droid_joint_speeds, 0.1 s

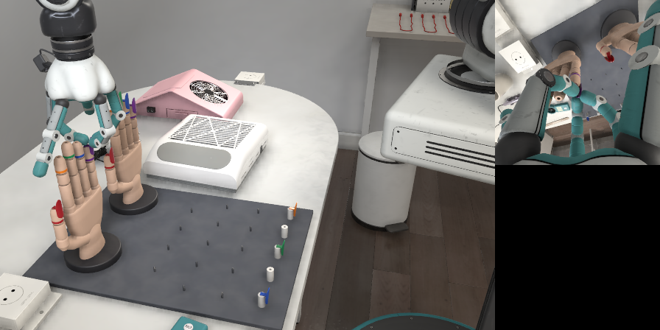R joints -37 46 70 0 63 -171, 589 401 215, 0 0 -100, -88 -47 0, 5, tips 0 -10 133, 111 -36 131, 7 9 133, -7 9 134, -112 -37 130. Torso joints 683. Camera -13 907 598, 44 -74 -50, -86 -51 -1

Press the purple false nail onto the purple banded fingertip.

[0.00, -0.01, 0.01, 0.00, 0.01, 0.04, 1.00, 0.000, 0.016, 0.000, 0.000, 0.000, 0.000, -0.014, -0.016, 0.008, 0.013, -0.017, 0.008, 0.000, 0.000, 0.000, 0.000]
